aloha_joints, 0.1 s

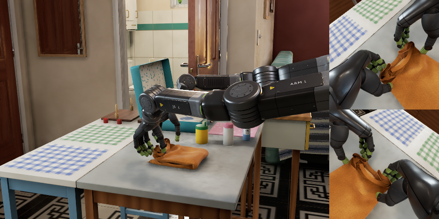R joints 78 11 -63 39 76 -64 9, 671 -68 55, -29 23 -93, 92 33 -20, 42, tips 14 19 124, 21 76 125, 4 75 125, -12 76 122, -28 78 109. L joints 79 5 -63 29 77 -63 2, 675 43 52, -30 -22 -93, -90 38 20, 41, tips 15 -19 124, 21 -75 125, 4 -75 125, -13 -76 121, -28 -76 109. Torso joints 248. Base. Camera 229 1159 460, 34 -91 -22, -94 -35 -2
[1.387, 0.083, -1.093, 0.514, 1.350, -1.108, 0.042, 0.43, 0.015, -0.019, 0.124, 0.021, -0.075, 0.125, 0.004, -0.075, 0.125, -0.013, -0.076, 0.121, -0.028, -0.076, 0.109, 1.358, 0.191, -1.106, 0.681, 1.322, -1.114, 0.153, 0.43, 0.014, 0.019, 0.124, 0.021, 0.076, 0.125, 0.004, 0.075, 0.125, -0.012, 0.076, 0.122, -0.028, 0.078, 0.109, 0.248, 0.000, 0.000, 0.000]

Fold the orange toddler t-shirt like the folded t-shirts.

[1.389, 0.105, -1.094, 0.563, 1.344, -1.123, 0.071, 0.49, 0.015, -0.015, 0.124, 0.021, -0.079, 0.125, 0.004, -0.079, 0.125, -0.013, -0.080, 0.121, -0.028, -0.081, 0.109, 1.364, 0.204, -1.104, 0.711, 1.319, -1.130, 0.173, 0.50, 0.015, 0.015, 0.124, 0.021, 0.080, 0.125, 0.004, 0.079, 0.125, -0.012, 0.080, 0.122, -0.027, 0.081, 0.109, 0.248, 0.000, 0.000, 0.000]
